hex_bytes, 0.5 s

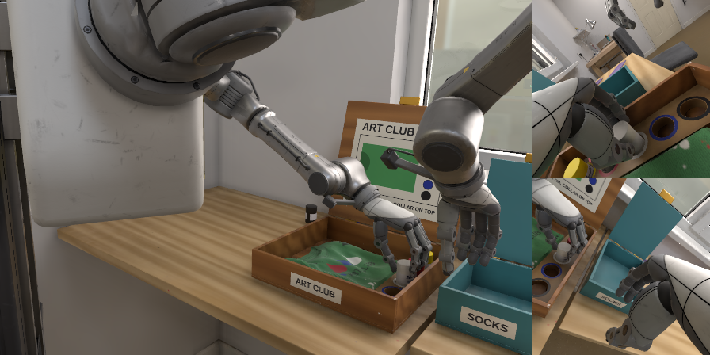R 306 294 665, 0 100 0, 75 0 66, 49, tips 13 18 134, 25 84 135, 7 83 135, -11 84 131. L 296 404 879, 23 95 -20, -73 31 61, 29, tips 15 -28 134, 25 -72 135, 7 -74 135, -11 -69 132. Base. Camera 471, 1 25 97, 100 -2 0

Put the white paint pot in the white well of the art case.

80080080080080080086C800800800800800800800800800800800800801826877800800800DDF800800800800800800800800800800800800800800800
